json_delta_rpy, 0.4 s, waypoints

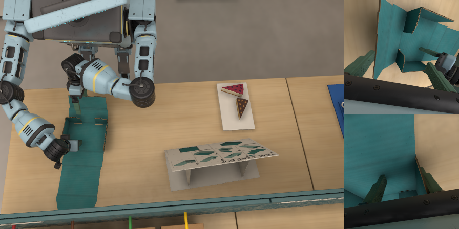R 523 -72 758, -43 -1 -90, 1 -100 1, 69. L 372 -20 871, 41 -1 -91, 91 -1 41, 110. Base. Camera 904 338 2090, -37 4 -93, -2 100 5

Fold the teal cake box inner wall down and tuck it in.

{"right": {"position": {"x": -1.6, "y": -1.1, "z": -12.1}, "rotation": {"roll": -1.6, "pitch": -0.4, "yaw": 0.0}, "grip": 0.63}, "left": {"position": {"x": 4.0, "y": 0.1, "z": 4.0}, "rotation": {"roll": 0.0, "pitch": -2.1, "yaw": 0.1}}, "base": {"forward": -0.2, "left": -0.1, "turn_left": 0.0}}
